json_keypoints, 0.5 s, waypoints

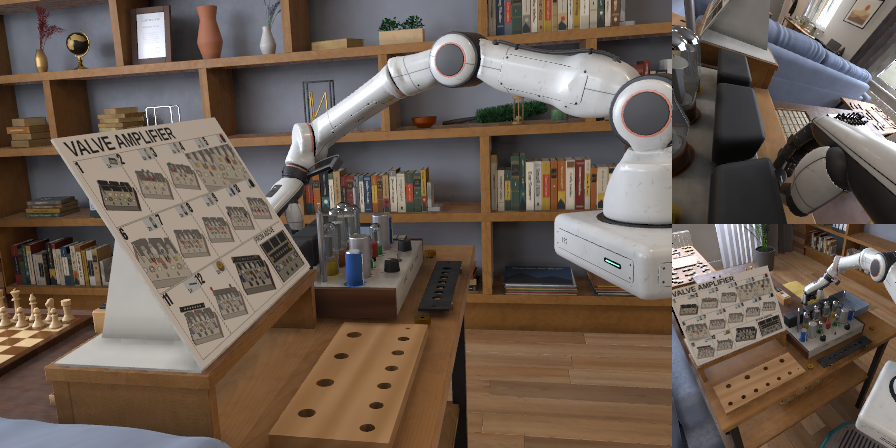R 671 -393 806, -10 7 -99, 87 48 -5, 17, tips 21 47 176, 34 86 178, 9 84 178, -14 58 84, -30 58 76. Base. Camera 700 1028 1178, -10 -98 -20, -99 12 -6
{"arm": {"points": [683.0, -400.9, 924.8, 655.2, -401.7, 806.6, 687.2, -383.9, 804.7], "thumb": [21.4, 47.1, 175.8], "index": [33.8, 85.8, 177.8], "middle": [8.6, 84.4, 177.5], "ring": [-13.9, 58.0, 83.9], "little": [-30.0, 57.8, 75.9]}, "base": [0.0, 0.0, 0.000]}

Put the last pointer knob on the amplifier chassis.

{"arm": {"points": [683.0, -400.8, 958.1, 661.6, -397.9, 839.5, 680.6, -387.4, 838.3], "thumb": [23.6, 65.8, 169.9], "index": [32.1, 76.1, 174.4], "middle": [8.2, 75.4, 173.4], "ring": [-14.8, 60.6, 79.7], "little": [-30.5, 59.7, 72.3]}}
